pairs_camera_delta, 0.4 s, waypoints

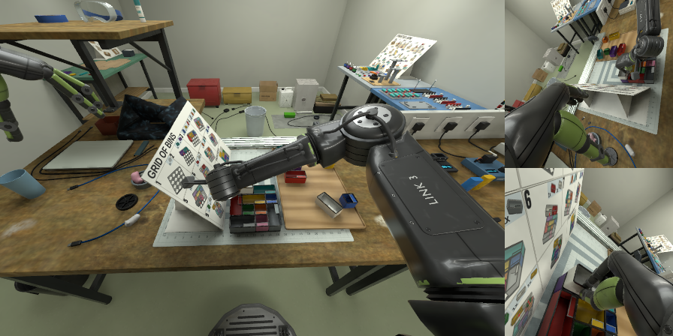R -48 68 587, 11 60 79, 7 -80 60, 0, tips 15 39 124, 17 51 125, 7 44 65, -10 42 57, -22 41 52. L -349 -84 305, 0 72 69, -69 50 -52, 96, tips 15 12 123, 21 -106 124, 4 -106 125, -13 -107 122, -28 -104 102. Base. Camera 540, 0 -72 -69

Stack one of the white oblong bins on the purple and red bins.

R: position x=+1 y=+3 z=+2 rotation rx=+0.1 ry=+0.1 rz=-0.1 thumb thumb_x=+2 thumb_y=+8 thumb_z=-3 index index_x=+1 index_y=-6 index_z=-2 middle middle_x=+0 middle_y=+0 middle_z=+1 ring ring_x=+0 ring_y=-1 ring_z=+1 little little_x=+1 little_y=-1 little_z=+1 | L: position x=+0 y=+0 z=+0 rotation rx=+0.0 ry=-0.1 rz=+0.1 | base forward=+0 left=+0 turn_left=+0.0
